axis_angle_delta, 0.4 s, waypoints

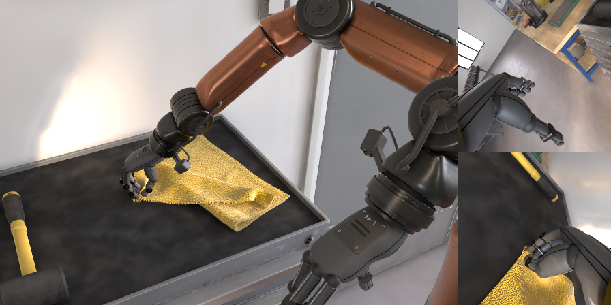R 436 -630 973, -1 -1 -100, 87 -50 0, 3, tips 13 36 101, 18 51 104, 3 52 104, -10 52 103. L 423 -73 1230, 0 0 -100, -100 0 0, 81, tips 13 10 103, 18 -89 104, 3 -89 105, -11 -90 102. Camera 688 193 1661, -40 -72 -57, -88 47 2

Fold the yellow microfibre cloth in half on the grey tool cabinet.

right position: -0.6 0.3 -0.4; rotation: 0.66 0.73 -0.20 0.5; gripper: 0.0; thumb: 0.1 0.7 -0.3; index: -0.1 -0.7 -0.2; middle: 0.0 -0.4 -0.1; ring: 0.0 -0.3 0.0
left position: 0.0 -0.1 0.0
